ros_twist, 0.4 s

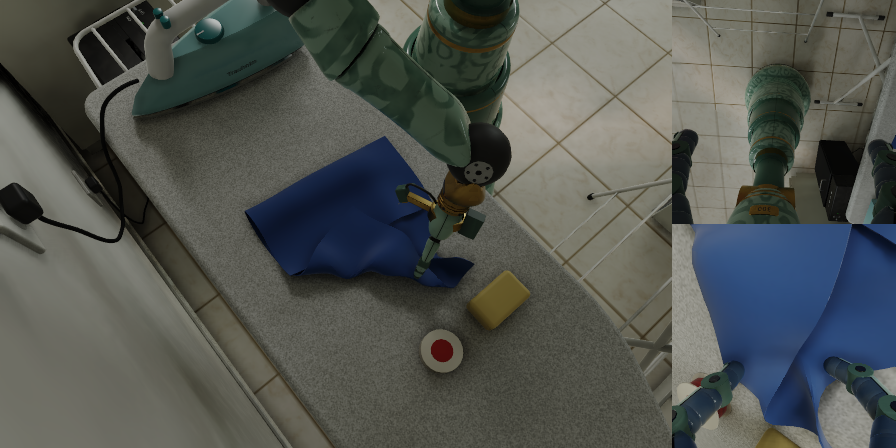R 311 -439 903, 18 -40 -90, -37 82 -44, 41, tips 0 -26 96, 0 26 97. L 357 -25 1234, 0 0 -100, 0 -100 0, 83, tips 0 50 96, 0 -49 97. Camera 383 -651 1533, -27 23 -94, 63 77 1

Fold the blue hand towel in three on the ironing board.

right_twist: {linear: {x: 0.006, y: -0.025, z: 0.001}, angular: {x: 0.00, y: 0.00, z: 0.00}}
right_gripper: {position: 0.040}
right_thumb: {thumb_x: 0.000, thumb_y: 0.000, thumb_z: 0.000}
right_index: {index_x: 0.000, index_y: 0.000, index_z: 0.000}
left_twist: {linear: {x: 0.000, y: 0.000, z: 0.000}, angular: {x: 0.00, y: 0.00, z: 0.00}}
left_gripper: {position: 0.083}
left_thumb: {thumb_x: 0.000, thumb_y: 0.000, thumb_z: 0.000}
left_index: {index_x: 0.000, index_y: 0.000, index_z: 0.000}
